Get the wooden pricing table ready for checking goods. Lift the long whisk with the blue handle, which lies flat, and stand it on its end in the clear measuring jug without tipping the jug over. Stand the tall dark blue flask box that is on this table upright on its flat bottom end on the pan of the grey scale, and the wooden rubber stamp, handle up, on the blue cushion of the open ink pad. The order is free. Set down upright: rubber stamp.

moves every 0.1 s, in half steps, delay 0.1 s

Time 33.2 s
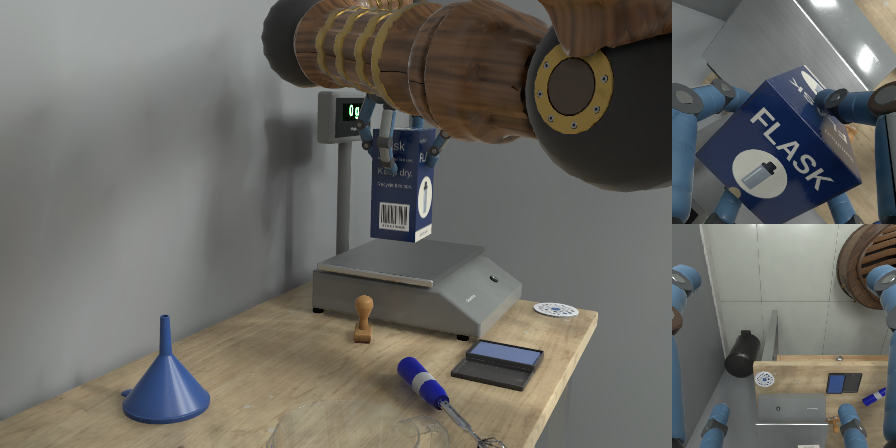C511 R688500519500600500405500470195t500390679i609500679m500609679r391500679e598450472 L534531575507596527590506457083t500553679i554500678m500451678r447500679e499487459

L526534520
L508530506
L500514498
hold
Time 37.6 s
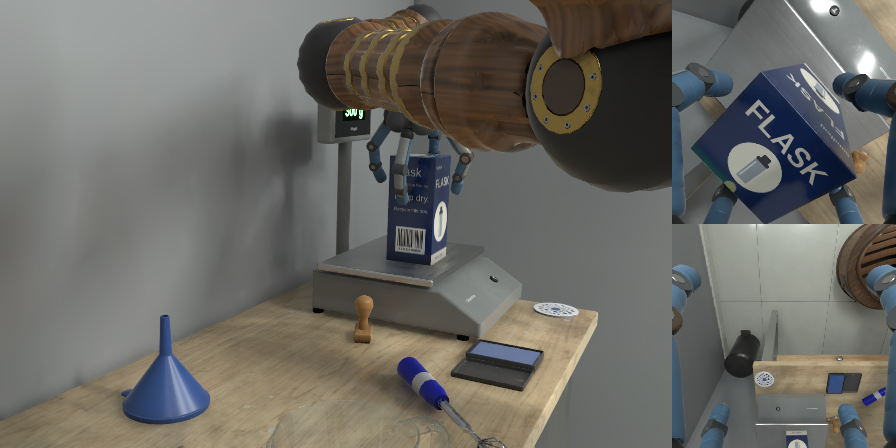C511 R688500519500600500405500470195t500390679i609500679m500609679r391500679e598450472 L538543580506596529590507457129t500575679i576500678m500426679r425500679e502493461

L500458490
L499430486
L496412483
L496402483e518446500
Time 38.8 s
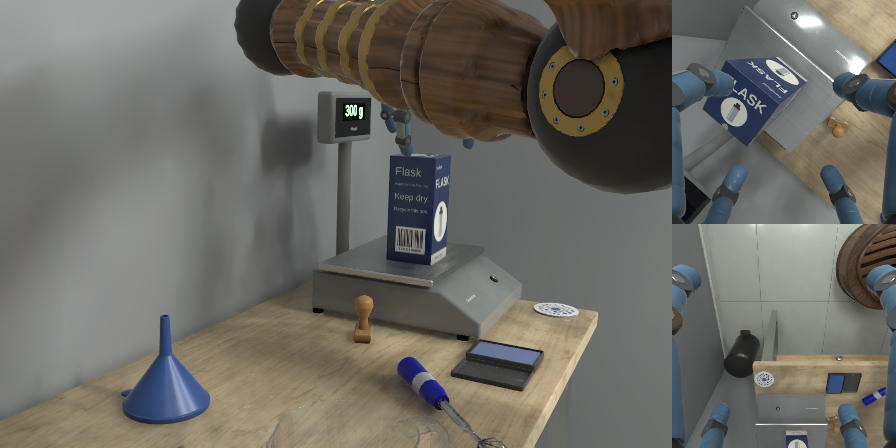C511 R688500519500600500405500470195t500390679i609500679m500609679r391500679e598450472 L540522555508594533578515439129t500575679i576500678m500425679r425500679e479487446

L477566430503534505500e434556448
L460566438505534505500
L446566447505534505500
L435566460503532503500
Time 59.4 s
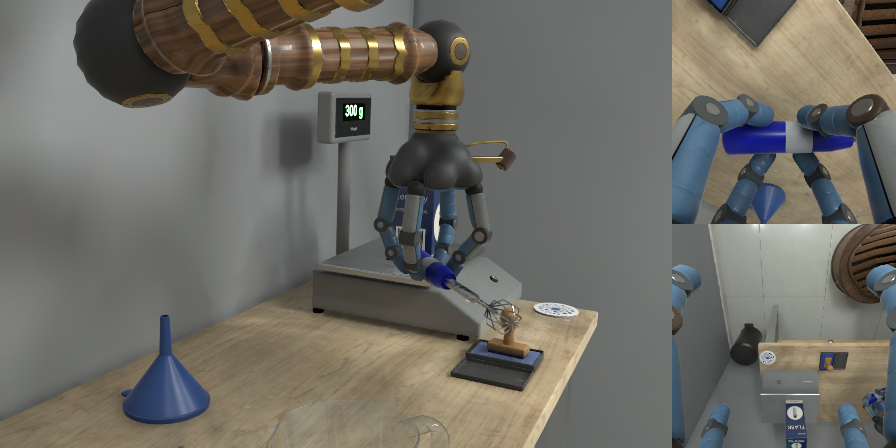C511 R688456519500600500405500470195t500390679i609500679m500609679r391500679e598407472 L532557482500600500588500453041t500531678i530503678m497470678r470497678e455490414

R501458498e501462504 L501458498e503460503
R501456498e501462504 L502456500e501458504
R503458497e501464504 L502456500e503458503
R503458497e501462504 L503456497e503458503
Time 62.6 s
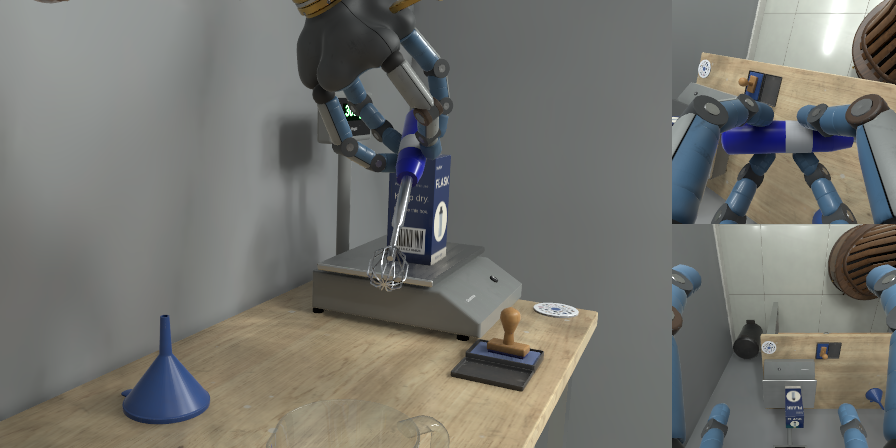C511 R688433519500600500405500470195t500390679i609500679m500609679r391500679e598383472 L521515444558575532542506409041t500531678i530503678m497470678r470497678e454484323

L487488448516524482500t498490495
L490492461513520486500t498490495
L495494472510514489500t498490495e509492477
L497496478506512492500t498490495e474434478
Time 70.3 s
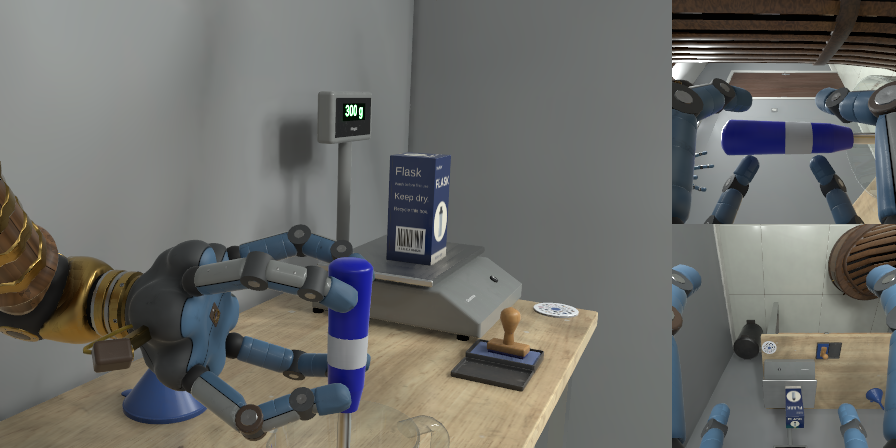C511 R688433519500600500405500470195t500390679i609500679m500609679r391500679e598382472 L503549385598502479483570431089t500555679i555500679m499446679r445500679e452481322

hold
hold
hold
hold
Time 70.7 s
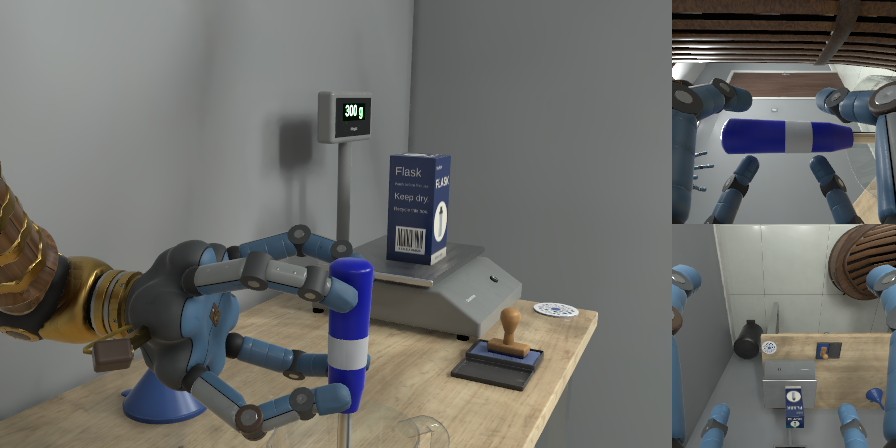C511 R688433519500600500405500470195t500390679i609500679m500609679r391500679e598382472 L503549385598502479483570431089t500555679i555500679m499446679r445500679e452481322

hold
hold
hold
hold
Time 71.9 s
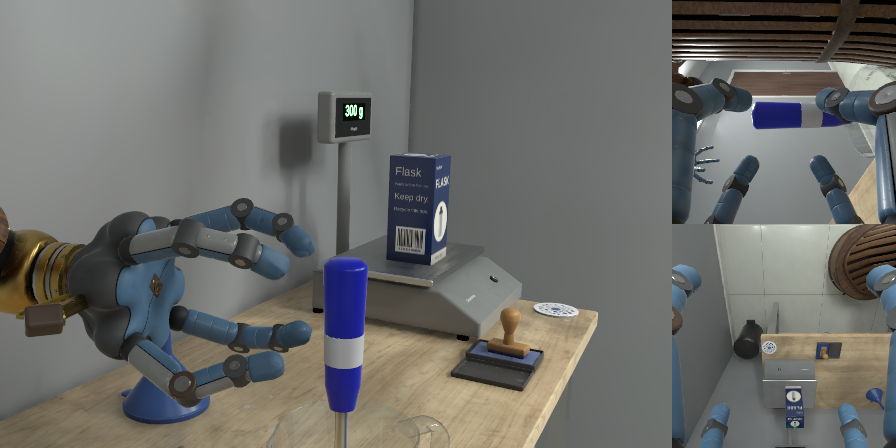C511 R688433519500600500405500470195t500390679i609500679m500609679r391500679e598383472 L487541388598503479483570431089t500555679i555500679m499446679r445500679e447473326

L466408504e483448496
L472408503e484448496
L475412506e485450499
L479422507e488456501
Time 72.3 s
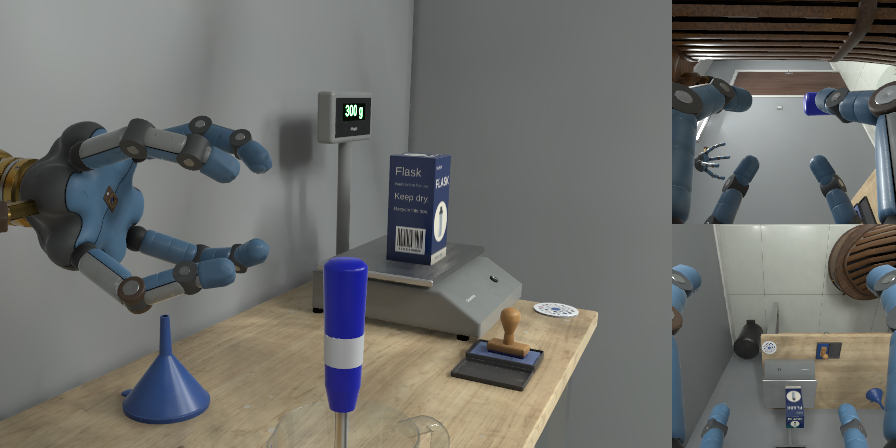C511 R688433519500600500405500470195t500390679i609500679m500609679r391500679e598382472 L479521390598503478482570431089t500555679i555500679m499446679r445500679e444460324

L483436506e490464502
L488452503
L494468499
L500484498
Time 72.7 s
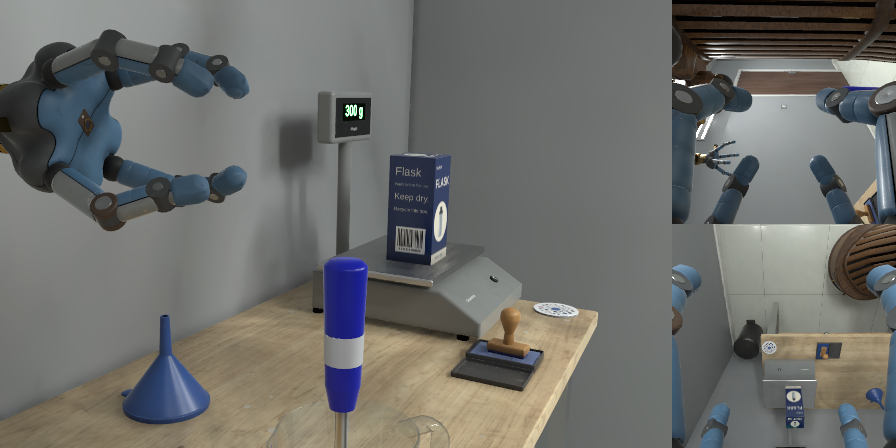C511 R688433519500600500405500470195t500390679i609500679m500609679r391500679e598383472 L475509391598503478483570431089t500555679i555500679m499446679r445500679e443453323

hold
hold
L502498500
hold
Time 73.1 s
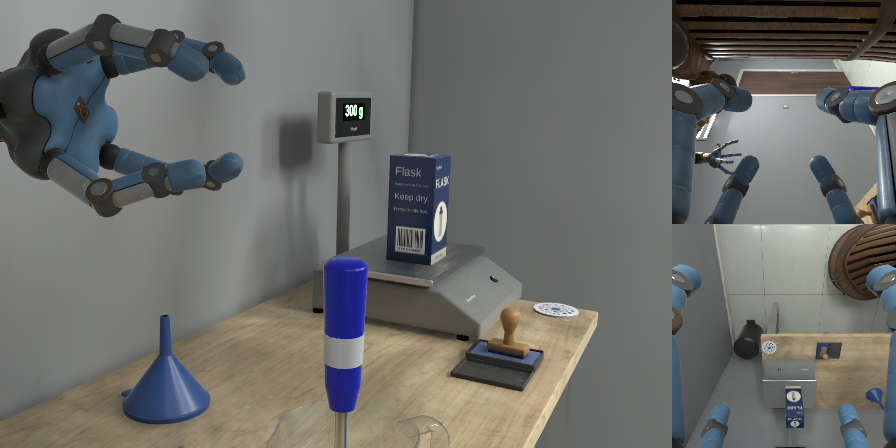C511 R688433519500600500405500470195t500390679i609500679m500609679r391500679e598383472 L475508391598502479483570431089t500555679i555500679m499446679r445500679e443453323

hold
hold
hold
hold
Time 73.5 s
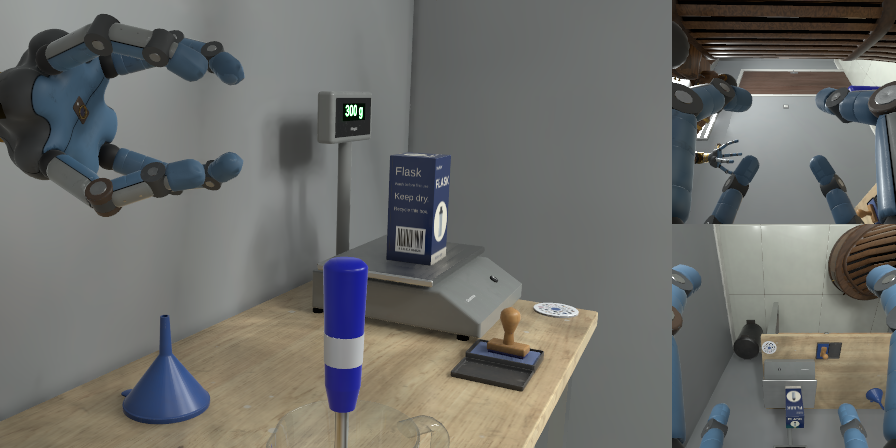C511 R688433519500600500405500470195t500390679i609500679m500609679r391500679e598383472 L474508392598502479483570431089t500555679i555500679m499446679r445500679e443453324

hold
hold
hold
hold
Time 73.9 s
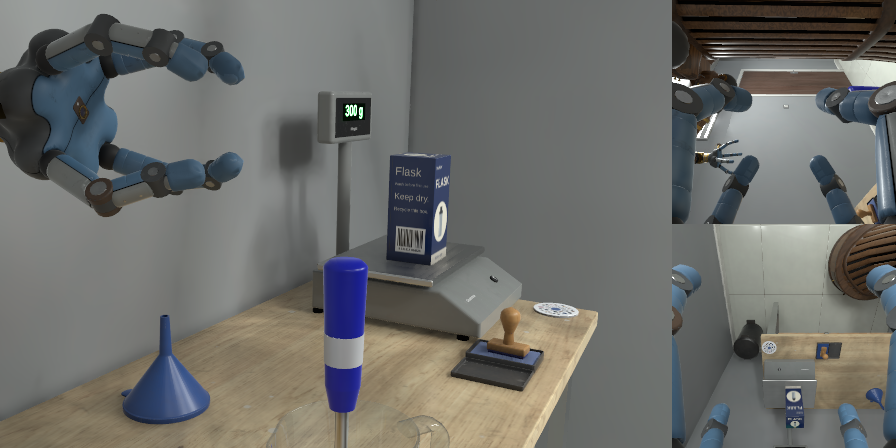C511 R688433519500600500405500470195t500390679i609500679m500609679r391500679e598383472 L474508391598502479483570431089t500555679i555500679m499446679r445500679e443453324

done
